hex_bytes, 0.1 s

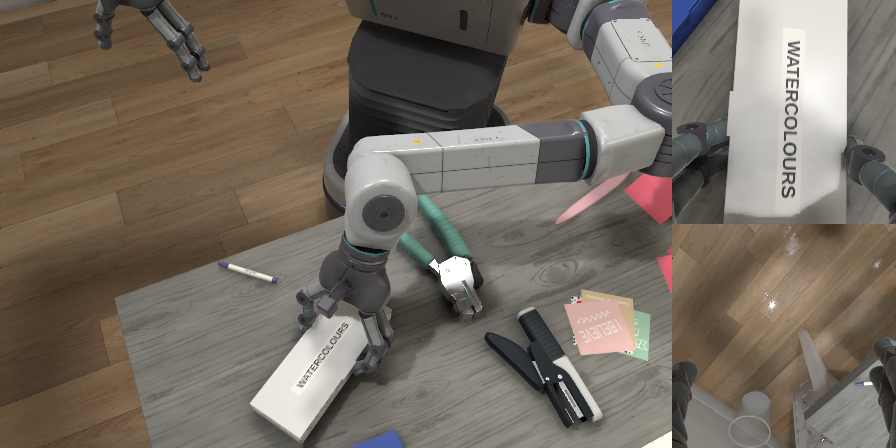R -254 554 644, 0 100 0, 93 0 -37, 126, tips 0 -75 146, 12 74 147, -12 74 147. L 1 751 301, -21 90 -38, -82 5 57, 74, tips 0 49 145, 12 -42 143, -12 -42 142. Camera 771, 0 84 55, 100 0 0

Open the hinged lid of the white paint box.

8008008008008008000008008008008008008008008008007FC8077F78178B17FD8858008518128007BF80E8007B7816
